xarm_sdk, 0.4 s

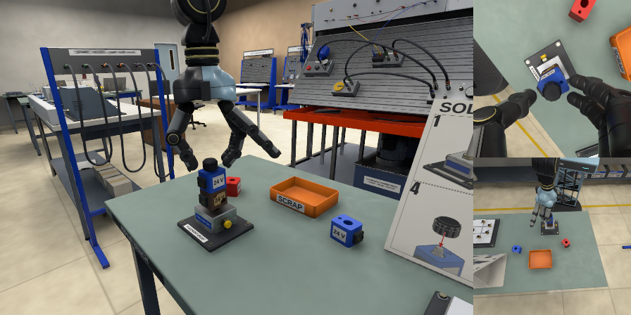R 697 -9 967, 0 0 -100, 97 -22 0, 48, tips 0 -37 176, 30 34 178, 0 34 178, -30 124 157. Camera 574 -483 1135, 34 88 -33, 93 -37 -4
arm.set_servo_cartesian([697.3, -9.1, 966.6, 180.0, -0.2, 77.1])
arm.set_gripper_position(266)
arm.move_thumb(0.0, -36.7, 176.0)
arm.move_index(30.3, 34.4, 178.1)
arm.move_middle(0.0, 34.2, 177.7)
arm.move_ring(-30.3, 124.3, 157.3)

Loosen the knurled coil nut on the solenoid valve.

arm.set_servo_cartesian([691.6, -5.9, 965.3, 179.9, -0.1, 33.1])
arm.move_thumb(0.0, -36.9, 175.9)
arm.move_index(30.3, 34.9, 178.2)
arm.move_middle(0.0, 34.8, 177.6)
arm.move_ring(-30.3, 123.9, 157.4)
